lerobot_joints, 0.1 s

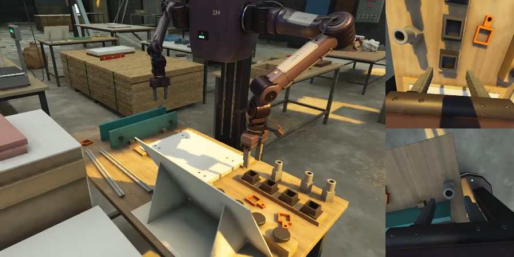R joints 74 127 -136 136 -36 -29 4, 94 -373 128, 0 1 -100, -97 26 0, 56. L joints 82 77 -123 111 -52 -15 25, 324 360 100, 0 0 -100, 100 -9 0, 65. Torso joints 879. Base. Camera 1128 744 625, -70 -58 -42, -65 76 1
{"right_j1.pos": 74.3, "right_j2.pos": 127.4, "right_j3.pos": -135.6, "right_j4.pos": 135.8, "right_j5.pos": -36.4, "right_j6.pos": -28.8, "right_j7.pos": 4.2, "right_grip.pos": 51, "left_j1.pos": 82.1, "left_j2.pos": 76.8, "left_j3.pos": -123.0, "left_j4.pos": 111.4, "left_j5.pos": -51.9, "left_j6.pos": -15.4, "left_j7.pos": 24.7, "left_grip.pos": 59, "t1.pos": 878.8, "forward.pos": 0.0, "left.pos": 0.0, "turn_left.pos": 0.0}

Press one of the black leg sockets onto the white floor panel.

{"right_j1.pos": 74.3, "right_j2.pos": 127.4, "right_j3.pos": -135.6, "right_j4.pos": 135.8, "right_j5.pos": -36.5, "right_j6.pos": -28.8, "right_j7.pos": 4.2, "right_grip.pos": 51, "left_j1.pos": 81.1, "left_j2.pos": 76.5, "left_j3.pos": -123.6, "left_j4.pos": 110.3, "left_j5.pos": -50.1, "left_j6.pos": -15.4, "left_j7.pos": 21.6, "left_grip.pos": 59, "t1.pos": 878.8, "forward.pos": -0.1, "left.pos": 0.1, "turn_left.pos": 0.0}
